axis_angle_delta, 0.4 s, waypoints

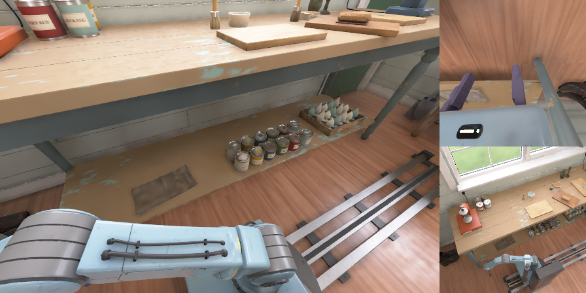R 242 571 349, 0 -1 -100, -18 98 -1, 71. Base. Camera 14 149 1015, 64 -31 -70, -43 -90 0

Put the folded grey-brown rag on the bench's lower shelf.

done
